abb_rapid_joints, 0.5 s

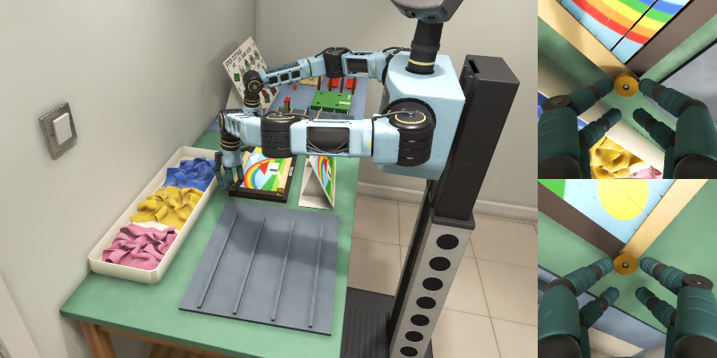R joints 75 44 -88 68 -102 76 164, 578 -320 51, 6 -6 -100, 75 66 0, 26, tips 18 -21 132, 19 21 131, -19 17 130, -19 -17 130. L joints 84 4 -106 58 -92 74 -165, 552 21 50, 6 6 -100, -76 65 0, 24, tips 18 19 131, 19 -21 131, -19 -14 130, -19 14 130. Torso joints 709. Base. Camera 181 1044 798, 19 -81 -56, -97 -24 2
T_ROB_R: MoveAbsJ [74.7,43.5,-88.1,67.7,-101.9,76.1,164.3], vmax, fine, tool0;
T_ROB_R: g_MoveTo 25.6;
T_ROB_R: Set_thumb [18.0,-21.1,131.9];
T_ROB_R: Set_index [18.6,20.6,130.9];
T_ROB_R: Set_middle [-18.6,16.8,130.2];
T_ROB_R: Set_ring [-18.6,-17.2,130.2];
T_ROB_L: MoveAbsJ [83.7,4.0,-105.7,57.6,-91.6,73.9,-165.3], vmax, fine, tool0;
T_ROB_L: g_MoveTo 24.1;
T_ROB_L: Set_thumb [18.5,18.9,130.8];
T_ROB_L: Set_index [18.6,-21.4,131.2];
T_ROB_L: Set_middle [-18.6,-14.2,129.7];
T_ROB_L: Set_ring [-18.6,14.2,129.7];
Set_torso [708.9];
Set_base [0.0,0.0,0.0];

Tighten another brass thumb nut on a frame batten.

T_ROB_R: MoveAbsJ [74.6,43.7,-88.1,68.0,-101.8,75.8,160.6], vmax, fine, tool0;
T_ROB_R: g_MoveTo 31.3;
T_ROB_R: Set_thumb [18.0,-24.1,130.9];
T_ROB_R: Set_index [18.6,23.7,130.9];
T_ROB_R: Set_middle [-18.6,22.5,130.6];
T_ROB_R: Set_ring [-18.6,-22.9,130.6];
T_ROB_L: MoveAbsJ [83.6,3.8,-105.7,57.3,-91.5,74.3,-161.6], vmax, fine, tool0;
T_ROB_L: g_MoveTo 32.1;
T_ROB_L: Set_thumb [18.4,23.4,130.9];
T_ROB_L: Set_index [18.6,-24.2,131.2];
T_ROB_L: Set_middle [-18.6,-22.8,130.8];
T_ROB_L: Set_ring [-18.6,22.7,130.8];
Set_base [0.0,0.1,0.0];
